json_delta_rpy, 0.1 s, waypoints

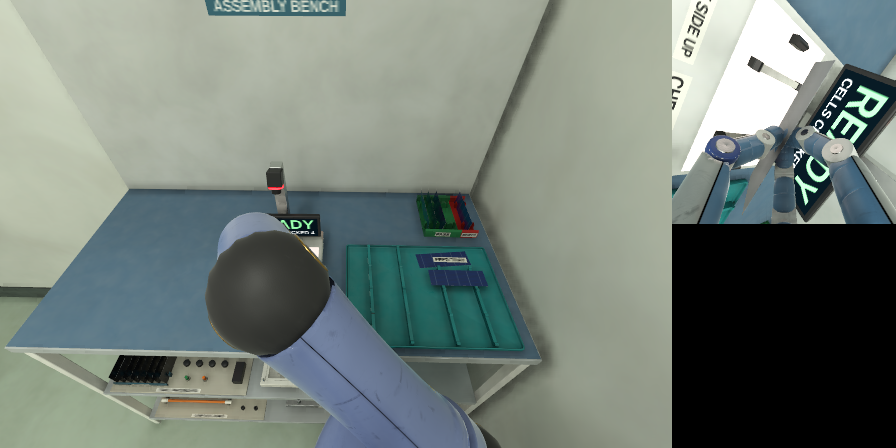R 536 302 111, 57 12 -81, 82 -1 58, 0, tips 0 -8 147, 5 4 147, -7 4 147. Base. Head 0 46. Camera 21 151 737, 70 0 -72, 0 -100 0

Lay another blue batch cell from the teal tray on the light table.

{"arm": {"position": {"x": 8.5, "y": 1.3, "z": -9.4}, "rotation": {"roll": -0.3, "pitch": 0.4, "yaw": 0.2}, "thumb": {"thumb_x": 0.0, "thumb_y": 6.2, "thumb_z": -2.9}, "index": {"index_x": -7.5, "index_y": -5.2, "index_z": -5.0}, "middle": {"middle_x": 6.6, "middle_y": -3.6, "middle_z": -3.9}}, "base": {"forward": 0.1, "left": -0.1, "turn_left": 0.0}, "head": {"pan": -0.8, "tilt": -0.6}}
